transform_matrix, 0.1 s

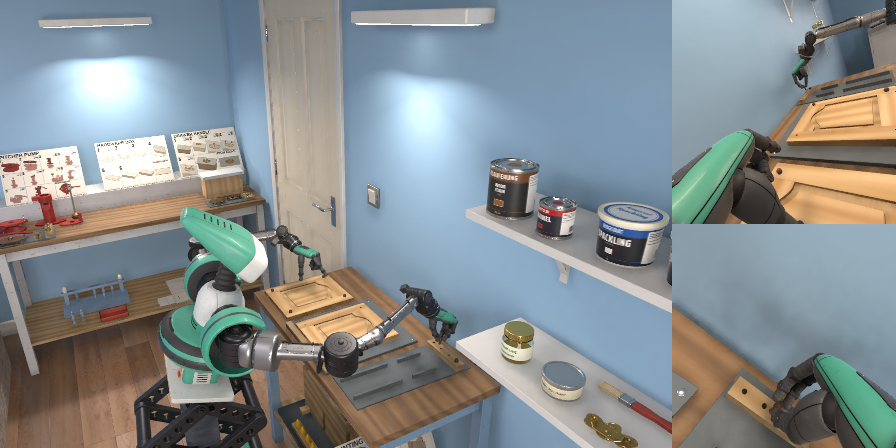R 756 -225 79, 1 0 -100, 99 13 1, 6, tips 16 37 124, 23 58 125, 6 57 125, -10 42 57, -22 41 52. L 495 305 108, 6 -41 -91, -68 65 -34, 72, tips 15 12 123, 15 -105 124, 6 -44 74, -10 -40 66, -21 -40 59. Base. Camera -81 -1460 1089, 33 86 -38, 93 -37 -2
right matrix: -0.129 0.992 0.010 0.756 0.992 0.129 0.001 -0.225 -0.001 0.010 -1.000 0.079; gripper: 0.006; thumb: 0.016 0.037 0.124; index: 0.023 0.058 0.125; middle: 0.006 0.057 0.125; ring: -0.010 0.042 0.057; little: -0.022 0.041 0.052
left matrix: -0.729 -0.682 0.063 0.495 -0.641 0.647 -0.412 0.305 0.241 -0.341 -0.909 0.108; gripper: 0.072; thumb: 0.015 0.012 0.123; index: 0.015 -0.105 0.124; middle: 0.006 -0.044 0.074; ring: -0.010 -0.040 0.066; little: -0.021 -0.040 0.059
base: 0.000 0.000 0.000

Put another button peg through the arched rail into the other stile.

right matrix: -0.155 0.988 0.001 0.744 0.988 0.155 0.002 -0.195 0.002 0.001 -1.000 0.088; gripper: 0.000; thumb: 0.014 0.043 0.122; index: 0.023 0.057 0.124; middle: 0.006 0.052 0.123; ring: -0.011 0.042 0.057; little: -0.021 0.040 0.053
left gripper: 0.071; thumb: 0.015 0.011 0.123; index: 0.015 -0.106 0.124
